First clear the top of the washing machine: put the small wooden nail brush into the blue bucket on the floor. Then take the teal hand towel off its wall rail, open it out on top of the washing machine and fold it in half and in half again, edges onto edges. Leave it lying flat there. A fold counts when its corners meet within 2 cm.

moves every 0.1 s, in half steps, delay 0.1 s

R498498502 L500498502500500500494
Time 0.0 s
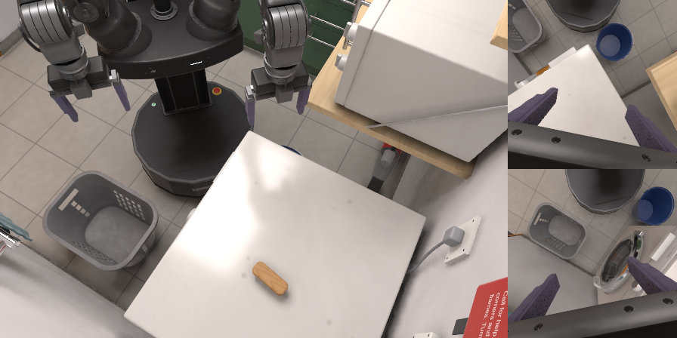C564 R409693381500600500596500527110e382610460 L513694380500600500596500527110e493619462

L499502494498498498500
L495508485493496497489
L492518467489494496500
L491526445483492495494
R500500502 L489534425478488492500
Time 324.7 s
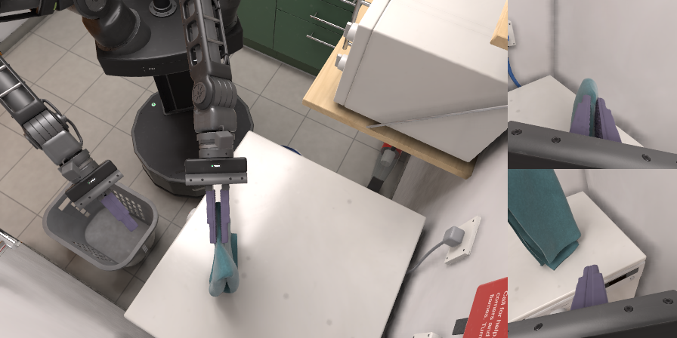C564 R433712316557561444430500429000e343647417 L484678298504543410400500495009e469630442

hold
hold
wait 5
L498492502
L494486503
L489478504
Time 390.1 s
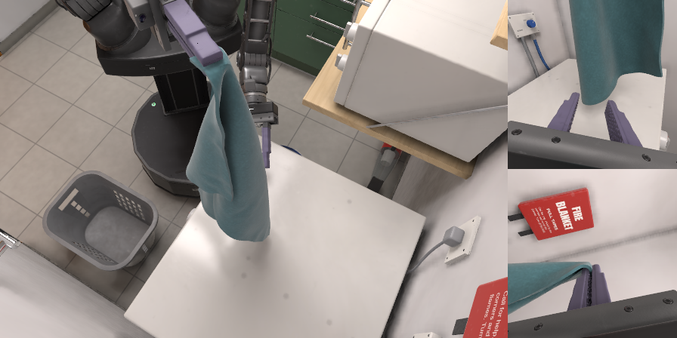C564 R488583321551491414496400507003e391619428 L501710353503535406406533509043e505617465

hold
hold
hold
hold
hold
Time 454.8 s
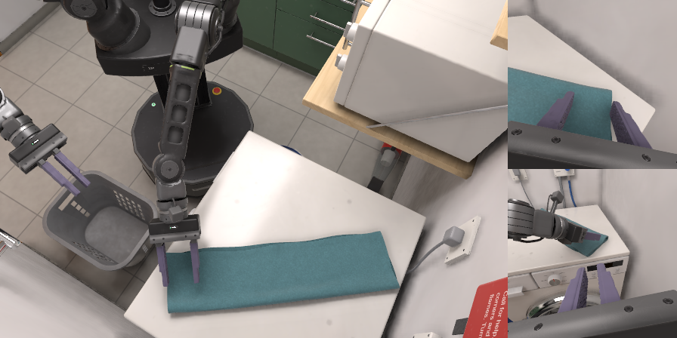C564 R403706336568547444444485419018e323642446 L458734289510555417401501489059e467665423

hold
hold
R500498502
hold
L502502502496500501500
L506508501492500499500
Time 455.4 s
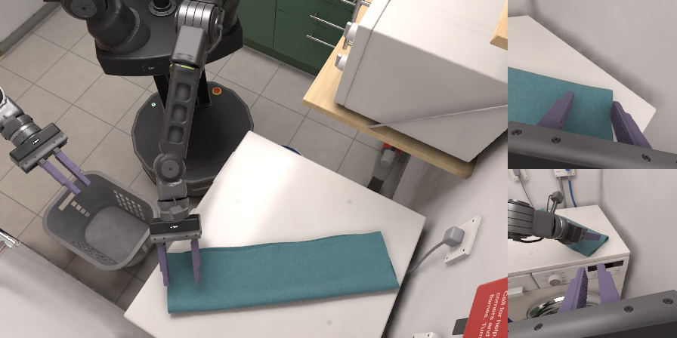C564 R403705336568547444444485419018e323642446 L459734290510554417401500489059e467664424

L506516501492500499500
L508522501490500500500e442534506
L506520501e441538510
L500510502e466528506
L501506504e488514502
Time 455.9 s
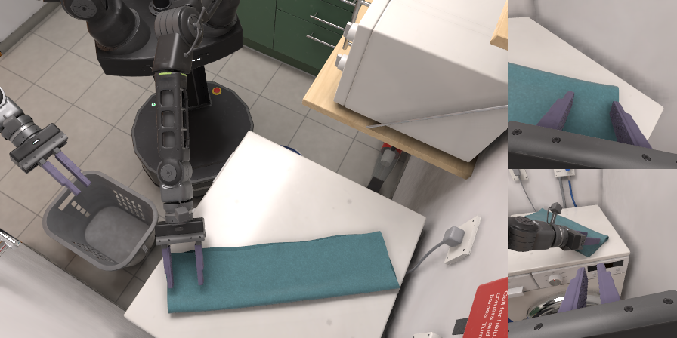C564 R403705336568547444444485419018e324642446 L460739289509549413401500489059e456670425

Le498506500
L501498504498500500500e504500497
Le504500497
L503498504
hold
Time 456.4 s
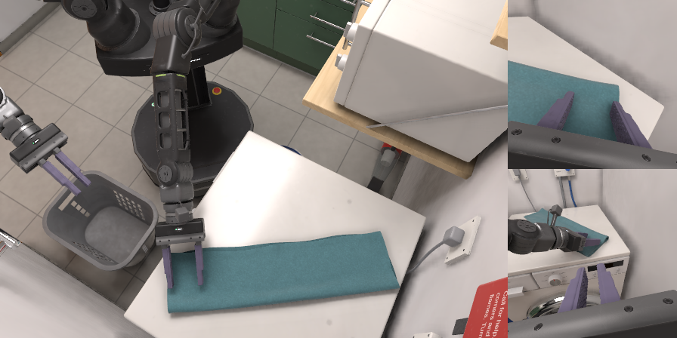C564 R403705336568547444444485419018e324642446 L460740289510548413401500489059e454671426

hold
L503500504
L503502504
L503504504
L501504504
L501504504
L503504504
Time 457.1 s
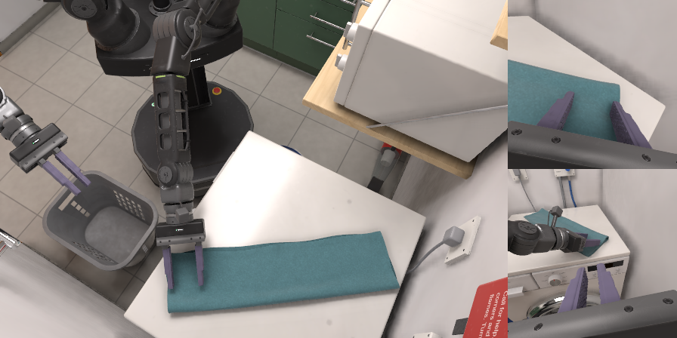C564 R403705336568547444444485419018e324642446 L460741289510548413401500489059e454672425

L503506504
hold
L501506506
L501508506500500500488
hold
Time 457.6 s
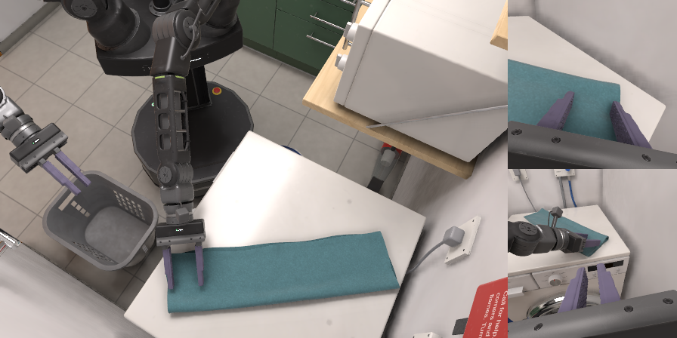C564 R403705336568547444444484419018e324642446 L460741289510548413401500489059e454673425

hold
L503508504502500502500
hold
hold
L501508508502500500488
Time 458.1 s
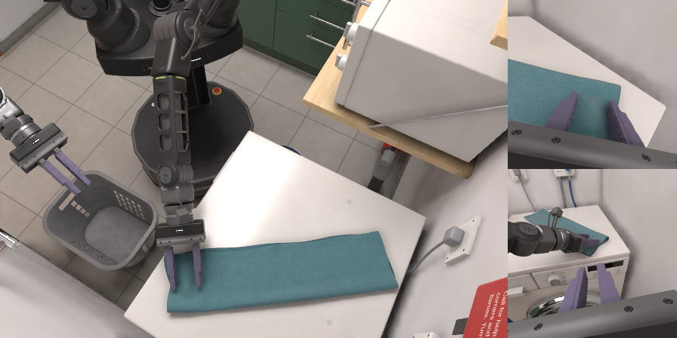C564 R403705336568547444444485419018e324642446 L460741289510547412401500489048e454674425

hold
hold
L503508506
L503508506502500502490
L503508506502500502490
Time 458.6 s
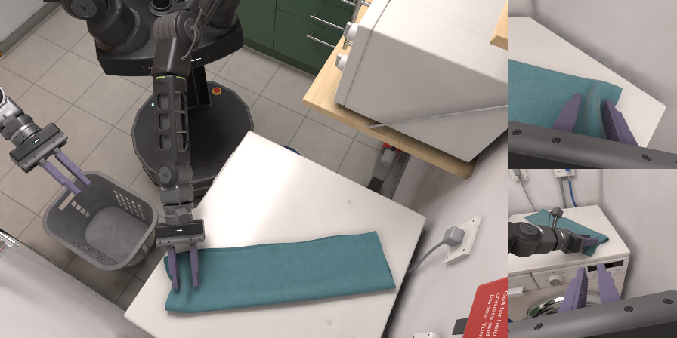C564 R403705336568547444444485419018e324642446 L460741289510547413401500489032e454673425

L503508508502500500496
hold
L503508508502500500490
L503508508502500502490
L503510506502500502495
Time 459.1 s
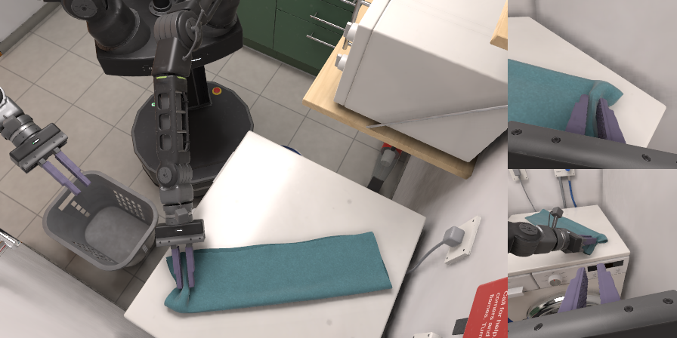C564 R403705336568547444444485419018e324642446 L460741289510547413401500488016e455673425

hold
L501510508502500500493
L501510508502500500493
L503510508502500502495
L503510508502502502495
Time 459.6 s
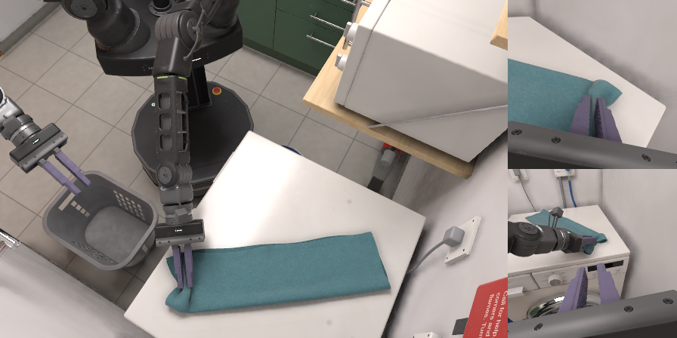C564 R403705336568547444444485419018e324642446 L460741289510547413401500488010e455673425

L503510508502500500495
L503510508502500500500
hold
L503498504500500500500
L501500504500500502500
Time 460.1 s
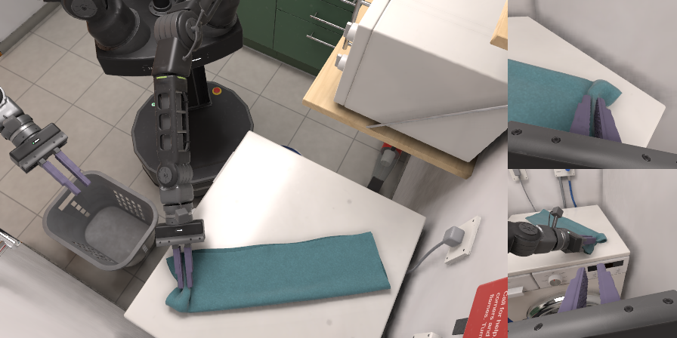C564 R403705336568547444444485419018e324642446 L460741288510547413401500489009e455673425

L501502508501500506500e487502504
L499494508502500512500e471510509
L495480507501500518500e468506514
L491464506498500523500e479490510
L490450504496500525500e495472507
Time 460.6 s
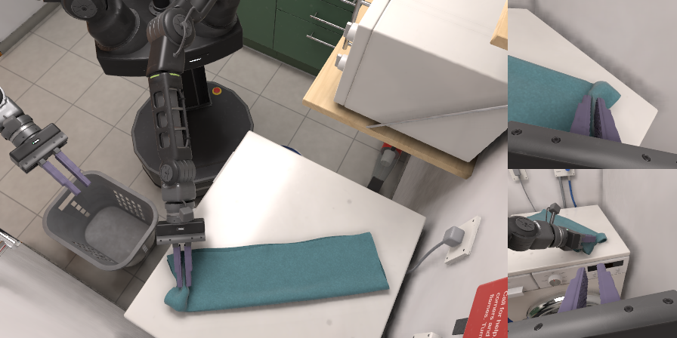C564 R403706336568547444444485419018e324642446 L459738289505549413401490489009e450674427

L490444502498502523500e505466503
L488444502499502520500e511462504
L486438502499500516500e511460504
L486436502500500512500e509462507
L486436502499500508500e507466507
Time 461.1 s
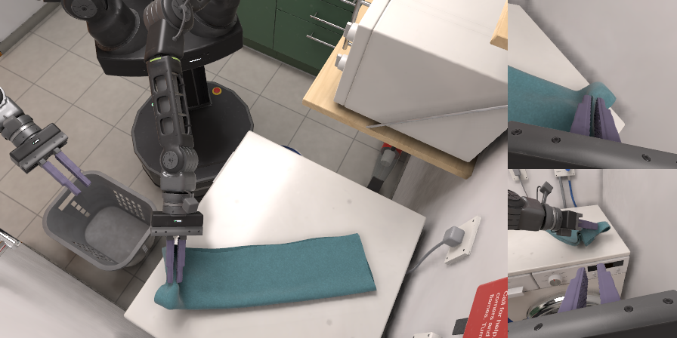C564 R403705336568547444444485419018e324642446 L455723289495547412405471489009e450664429

L488436502497500509500e505470507
L488434502498500511500e503474508
L488434500500500510500e502480510
L488436502499500508500
L494438501497500509500
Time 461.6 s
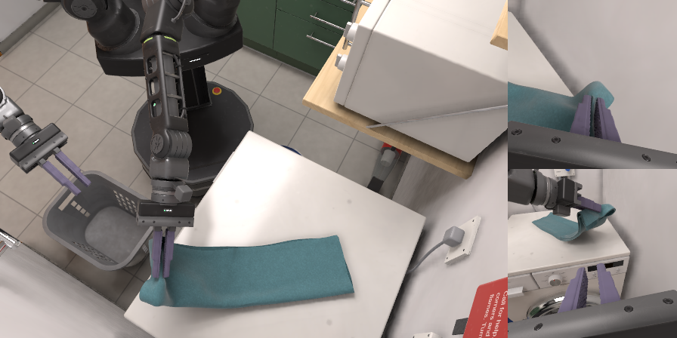C564 R403705336568547444444485419018e324642446 L451705288492546412407464490009e451656431

L507448503499500508500
L521460504499500506500
L536472506499500504500
L550484508499500504500
L557492511
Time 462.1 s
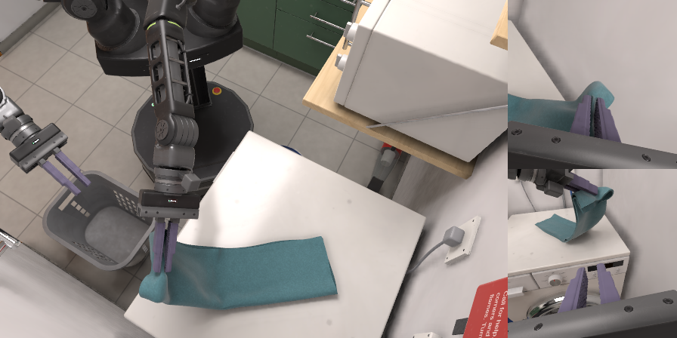C564 R403705336568547444444485419018e324642446 L456694289489545411409459490009e454650433

L552494509
L540496507500500502500
L527496505e508500499
L517498505
hold
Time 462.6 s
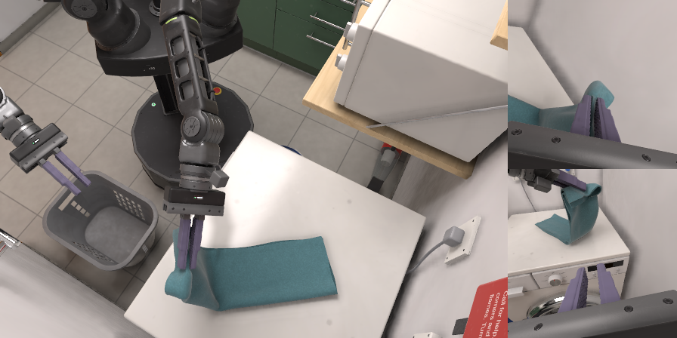C564 R403705336568547444444485419018e324642446 L467693290489545411410458490009e460646433

hold
hold
hold
hold
hold
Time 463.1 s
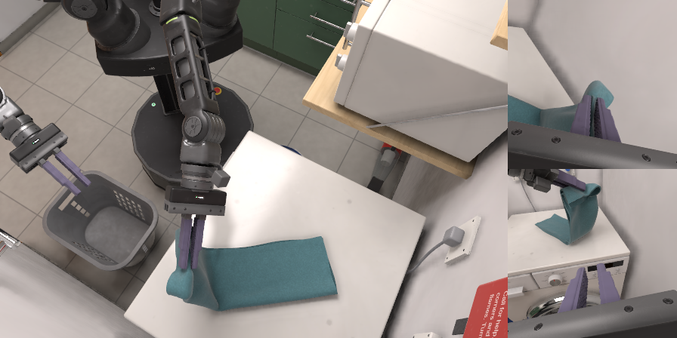C564 R403705336568547444444485419018e324642446 L468693290489545411410458490009e460646433

hold
L511496504
L523496504
L540496507
L554496509498500500500
L568498509
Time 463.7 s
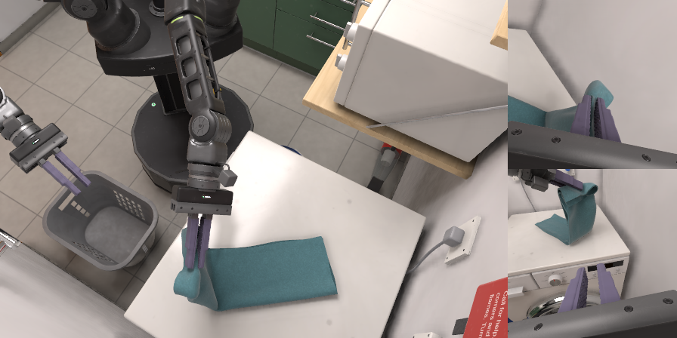C564 R403705336568547444444485419018e324642446 L472693291489545411410458490009e463645433

L575504509e535500494
L577510511e535504492
L577516511e537506492
L575522511e539510489
L573528512e537514490
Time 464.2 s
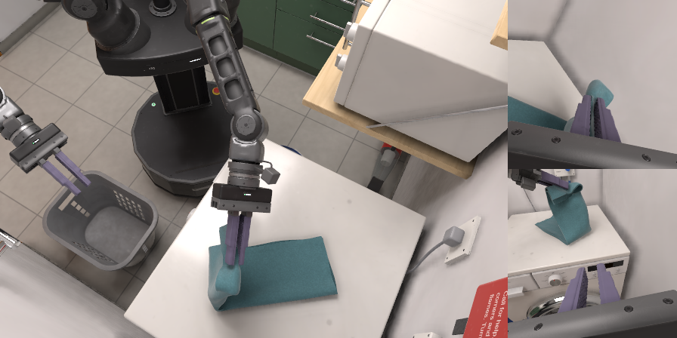C564 R403705336568547444444485419018e324642446 L492695293489544411410458490009e473644431

L567534511
L561538510
L554542509
L550546508
L546548508
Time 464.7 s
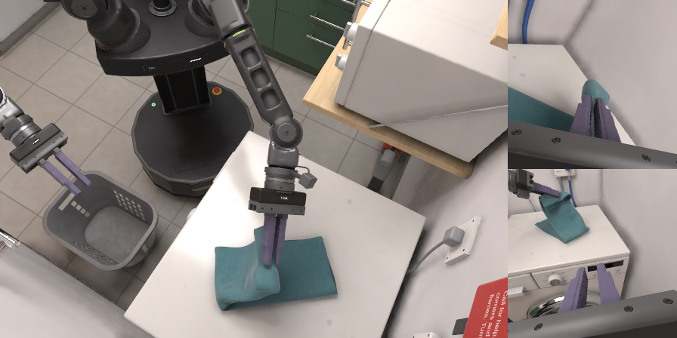C564 R403705336568547444444485419018e323642446 L510706295489544411410458490009e483649428

L546548508
L540544507e520536488
L532542507
L525540506
L521538504
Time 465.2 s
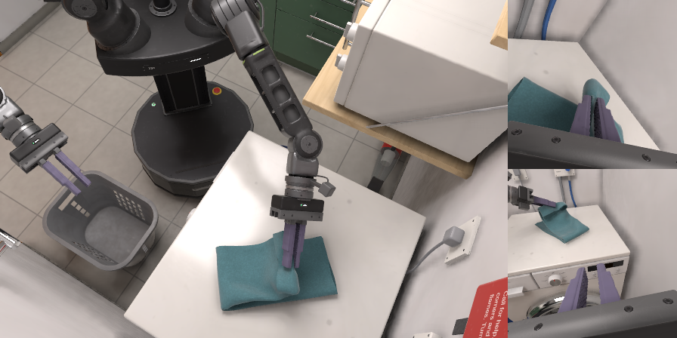C564 R403705336568547444444485419018e323642446 L521719296489544411410458490009e490657425

L517534505
L515528504
L511518504
L507512505
hold
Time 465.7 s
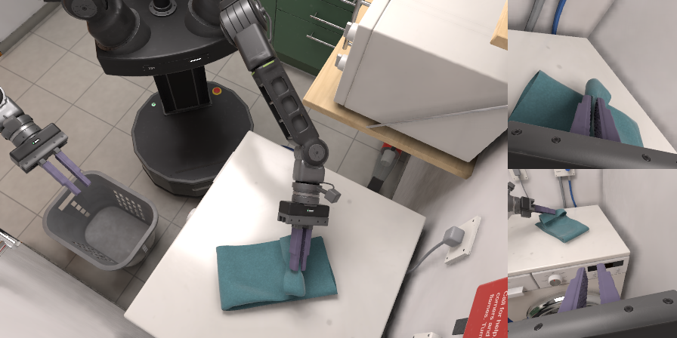C564 R403705336568547444444485419018e323642446 L526728296489544411410458490009e494663424

hold
hold
L500498502
hold
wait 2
L494490503
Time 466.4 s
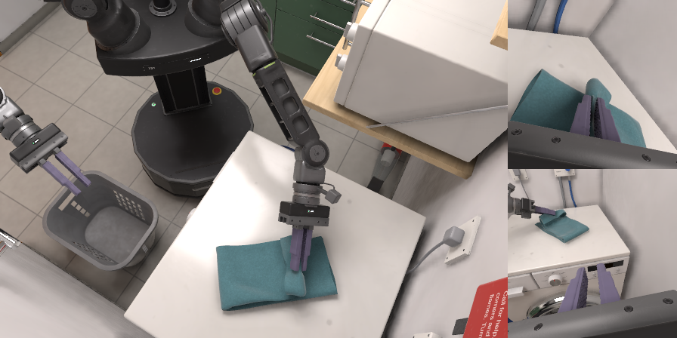C564 R403705336568547444444485419018e323642446 L526729296489544411410458490009e494664424

L486482500
L476470500
L467462500e470476505
L457450497
L448444495
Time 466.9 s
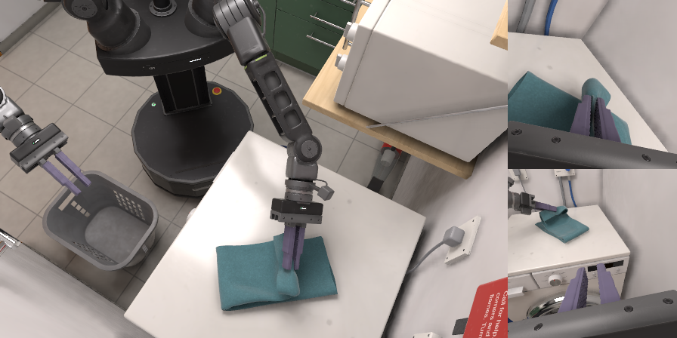C564 R403706336568547444444485419018e323642446 L520722296489544411410458490009e490659425

L444442495
L440442496
L438444496
L438446496
L438450496e461480511
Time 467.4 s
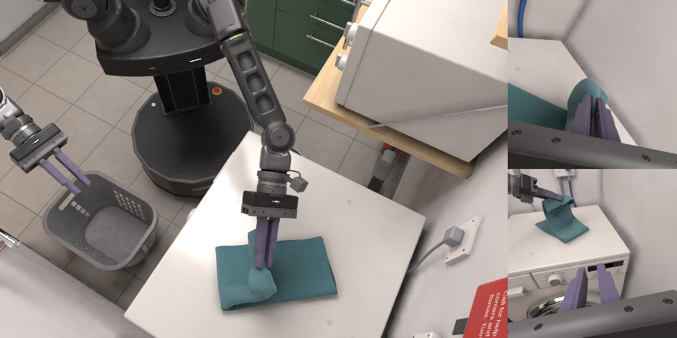C564 R403705336568547444444485419018e324642446 L503706294489544411410458490009e481649428

L438454496
L442460496498500500500
L453468496
L467478500
L482484501
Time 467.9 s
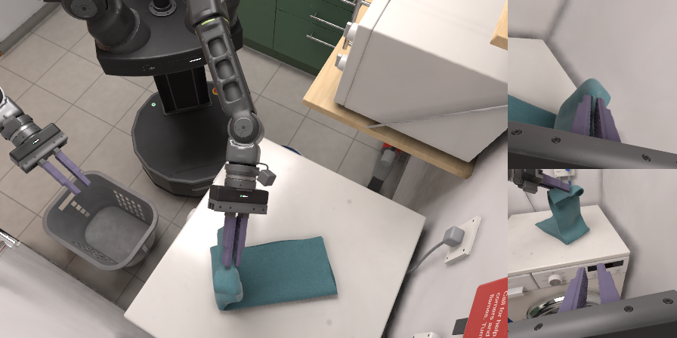C564 R403705336568547444444485419018e323642446 L488696292489544411410458490009e472644431

L498496502
L515508504
L529518505
L540524507
L550532510e520518488
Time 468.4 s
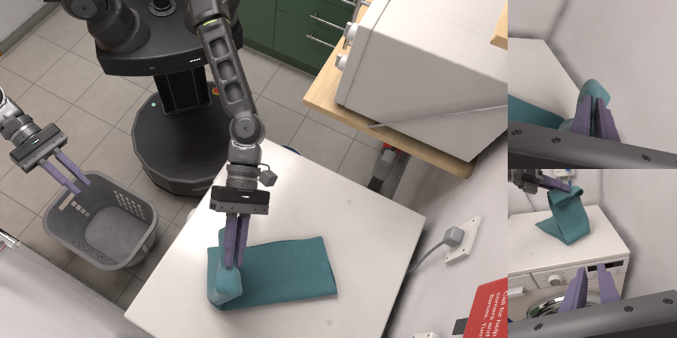C564 R403705336568547444444485419018e324642446 L491698292489544411410458490009e473644431

L554538509
L554544509
L554546509
L550546510
L550546508
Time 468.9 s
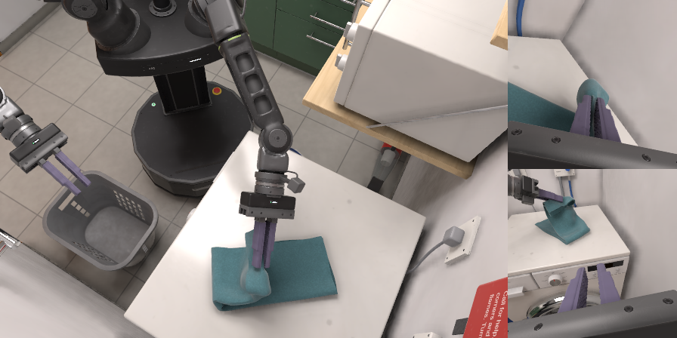C564 R403705336568547444444485419018e324642446 L505710294489544411410458490009e480649428

L546544508
L542544509
L538540508e518534489
L536540506
L531538505
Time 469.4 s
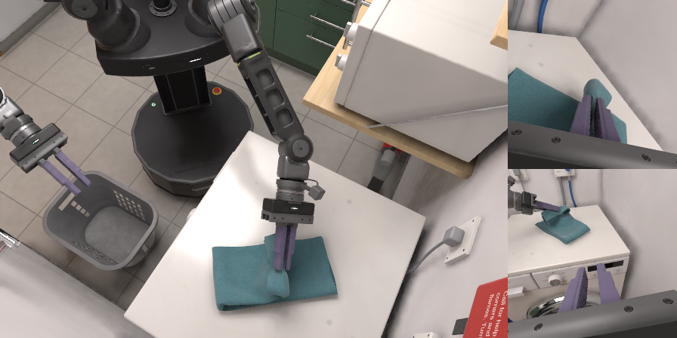C564 R403705336568547444444485419018e324642446 L517723295489544411410458490009e487657425

L529536505
L525532506
L521528506
L515522506
L511520504
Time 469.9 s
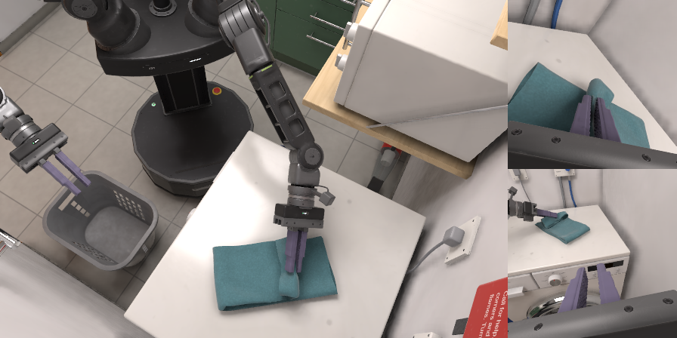C564 R403705336568547444444485419018e323642446 L524732296489544411410458490009e493665423

L509514503
L505506503
L503502504
hold
hold
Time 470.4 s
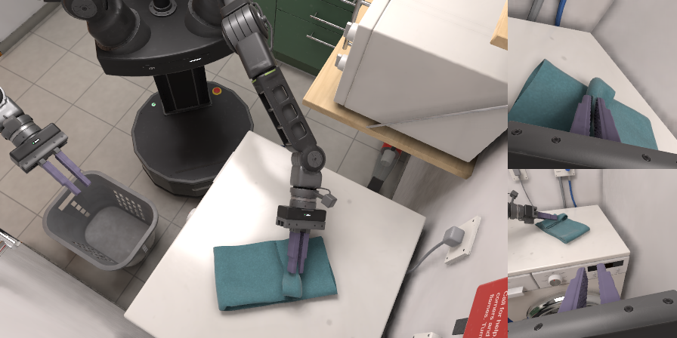C564 R403705336568547444444485419018e323642446 L525735296489543411410458490009e495668423

L503500504
L505498503
L507498505
L507498505
L507498505
L505498503
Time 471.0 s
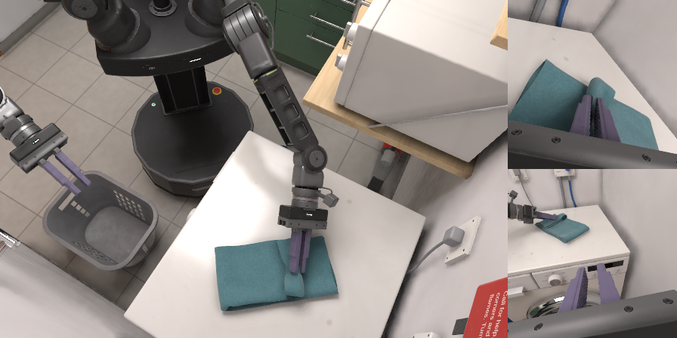C564 R403705336568547444444485419018e323642446 L526735297489544411410458490009e495668423

hold
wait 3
L501494504
L501488504
L500480502
L500476502
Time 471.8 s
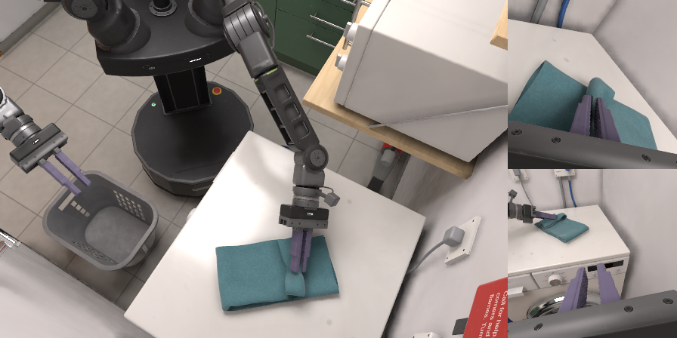C564 R403705336568547444444485419018e323642446 L527734297489544411410458490009e495667423

L500474502e488490502
L498474502e488490502
L498480502500500500500
L501486504
hold
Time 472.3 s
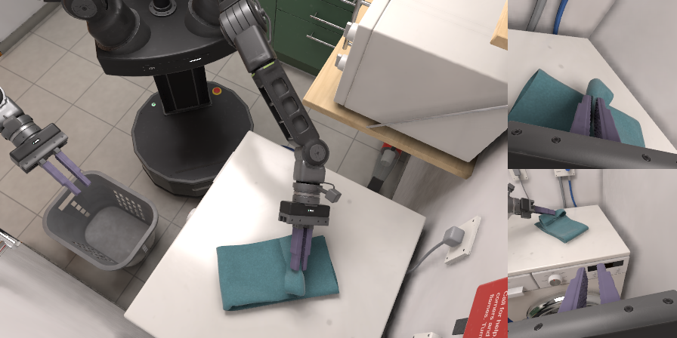C564 R403706336568547444444485419018e323642446 L526729297489544411410458490009e493664424

L500496502500500500500
hold
hold
L503502504
L503506504
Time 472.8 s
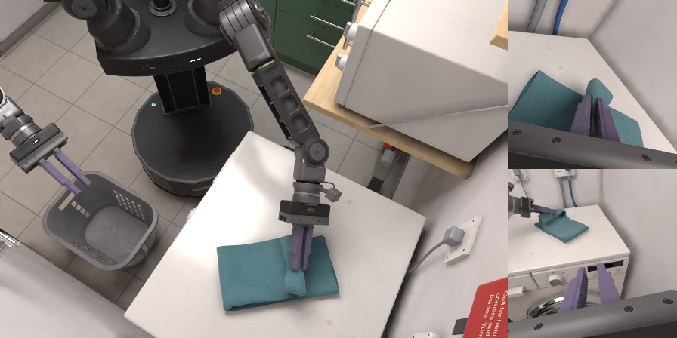C564 R403705336568547444444485419018e323642446 L526728297489544411410458490009e493663424

L505512503
L507518503
L507522503
L505520503
L503514504
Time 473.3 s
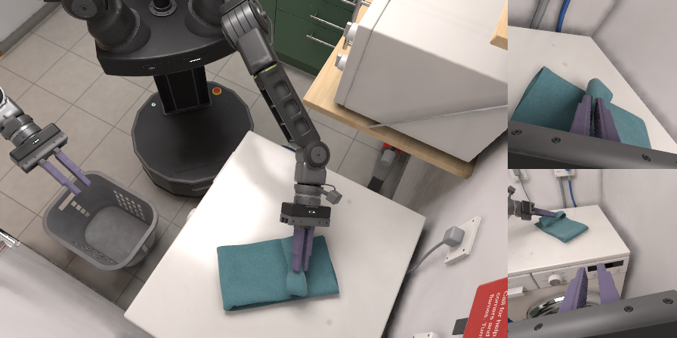C564 R403705336568547444444485419018e323642446 L528732297489544411410458490009e495666423

L505508503
hold
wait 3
L500498502500500500510
L500498502500500498525
L500498502502500498500
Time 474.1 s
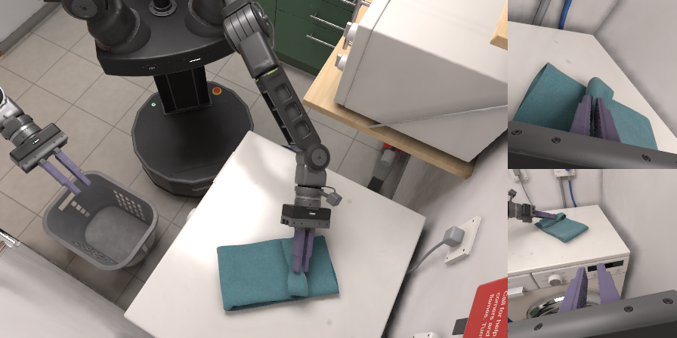C564 R403705336568547444444485419018e323642446 L528735297490544411410458490009e496668423

L501496504501500496536
L499496504501500492500
L498498502500500490537
L500498502500500490500
L500498502502500487531
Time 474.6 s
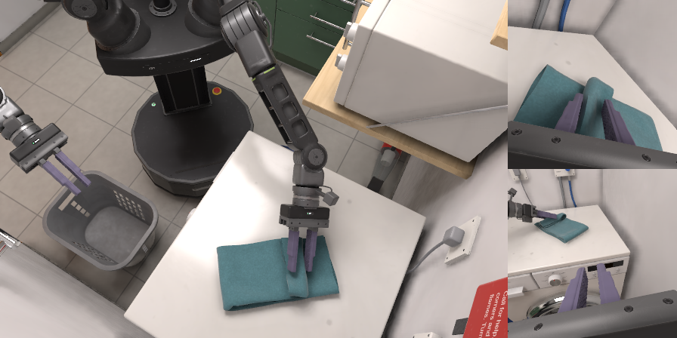C564 R403705336568547444444485419018e323642446 L528734297492545411407464490037e494667423

L498498502502500486500
L498500502502498486525
L498498502502498486500
L498498502502500486500
L500500502500500488500e481506497
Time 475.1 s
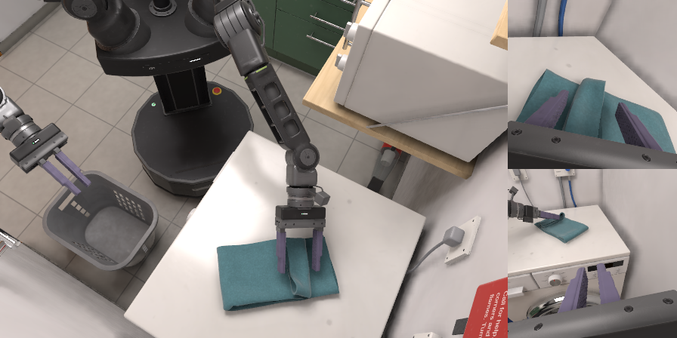C564 R403705336568547444444485419018e323642446 L527735297499548412403477489080e490665423

L500500502500500490500
L500500502501500494500
L500498502501500496500
hold
hold
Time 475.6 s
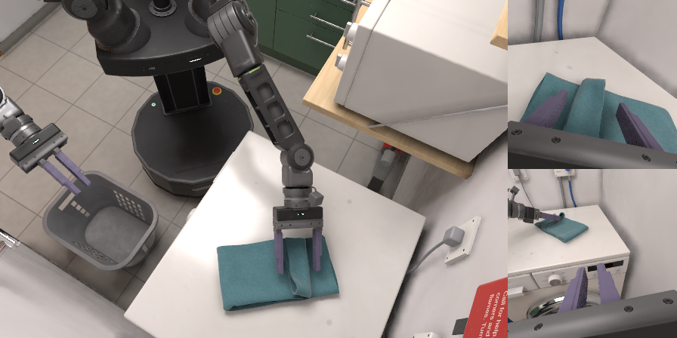C564 R403705336568547444444485419018e324642446 L527735297503548413402485489080e487665423

L501498504
hold
L500498502500500500505
L500500502500500498500
L503502504499500494510
L503502504501500492500
L503504504500500488500
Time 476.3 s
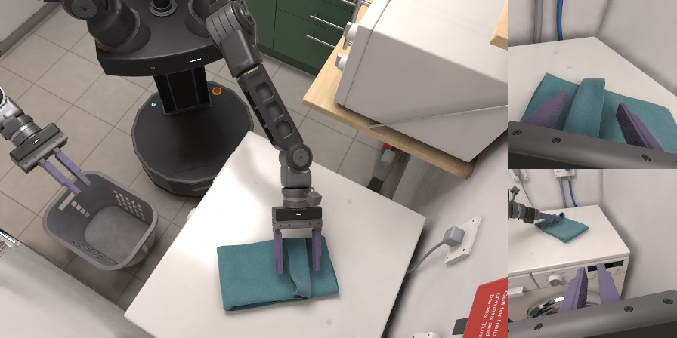C564 R403705336568547444444485419018e324642446 L527735297504548412401488489083e486665422

L505506503500500486500
L507506503500500488500
L511504504501500492500
L517502505501500494500
L519500505
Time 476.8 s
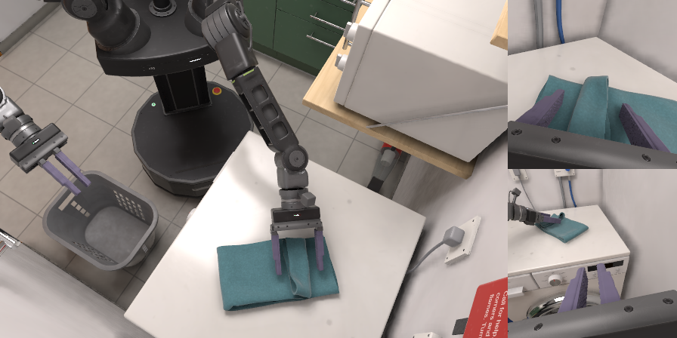C564 R403705336568547444444485419018e324642446 L529737297509548413401498489090e484667422

L519498505
L521496504
L523496504
L523498506
L523496506
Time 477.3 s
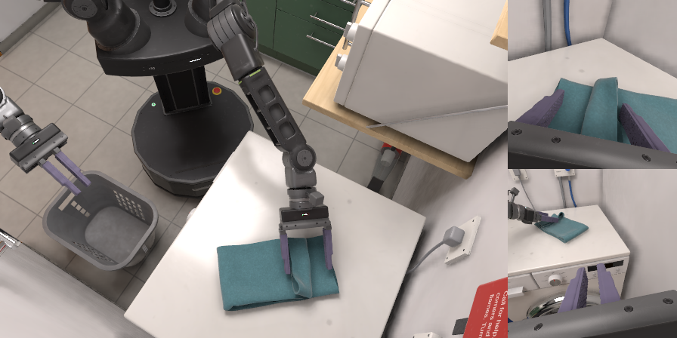C564 R403705336568547444444485419018e324642446 L534737298510548413401500489090e487668422

L523494504
L523494504
L523496506
L525496506e512512500
L521494504
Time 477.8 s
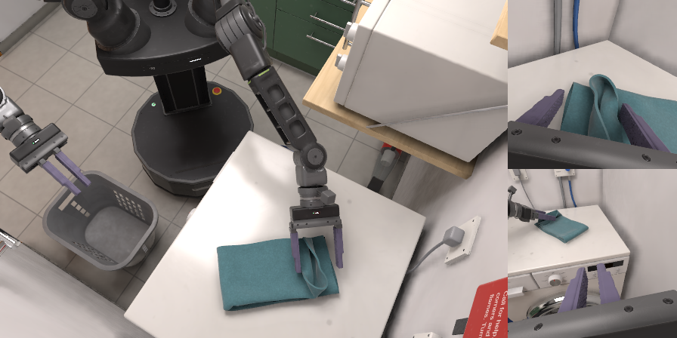C564 R403705336568547444444485419018e324642446 L541736298510548413401500489090e491668422

L517496505
L515496504
L509496503
hold
hold
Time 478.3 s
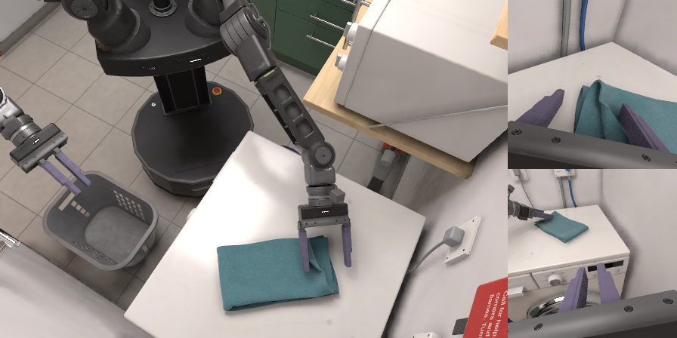C564 R403705336568547444444485419018e324642446 L545736299510548413401500489090e494670423

L501498504
hold
hold
hold
hold
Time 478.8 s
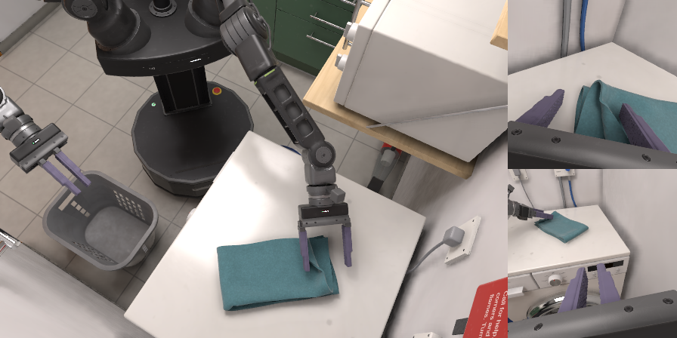C564 R403705336568547444444485419018e324642446 L545735299510548413401500489090e494670423

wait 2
L500496502
L500490502
L500482502
L498476502
L499468508
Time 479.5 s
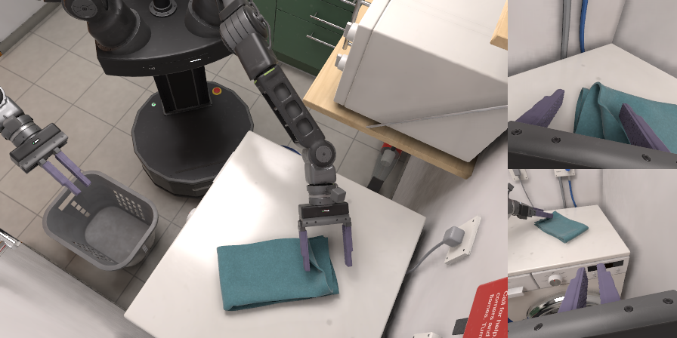C564 R403705336568547444444485419018e324642446 L545734299510548413401500489090e494669423

L499460516
L497456527
L494452536e472448513
L492454550e466442516
L490460563500498500500
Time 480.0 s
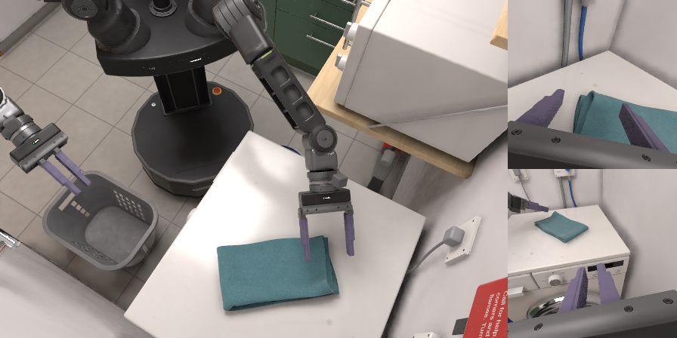C564 R403705336568547444444485419018e324642446 L544723304510548413401500489090e489657425

L490470573500496500500
L491478579502496500500
L490484585502496500500e465446532
L491486587500494500500e463452533
L491488579e471460533
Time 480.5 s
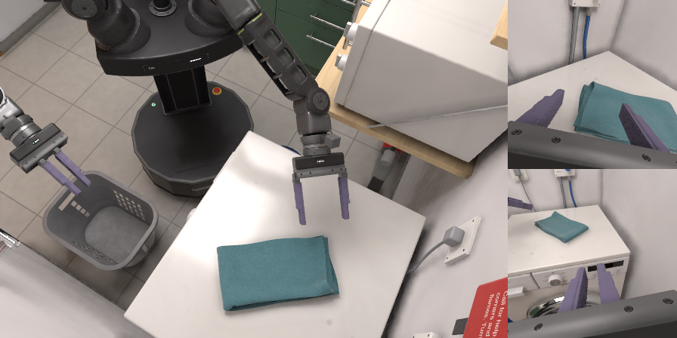C564 R403705336568546444444485419018e323642446 L541715324513548413401500486090e479639434

L493490566502496502500e479468530
L496494547e485476521
L497496531500498500500e492486512
L501498516
hold
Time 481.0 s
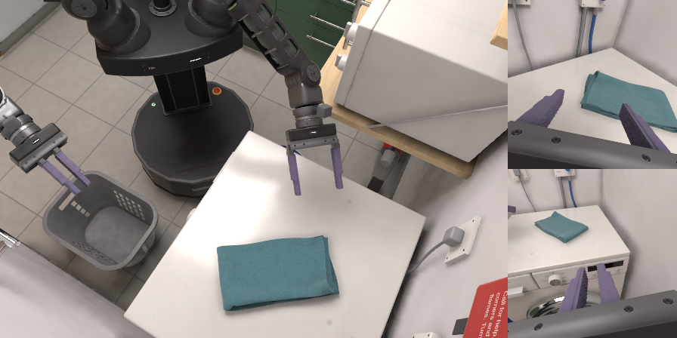C564 R403705336568547444444485419018e324642446 L539712339516548414402500482090e474631441

hold
hold
hold
L503500491500502500488
L504504477500502500476
L507510458500502500500
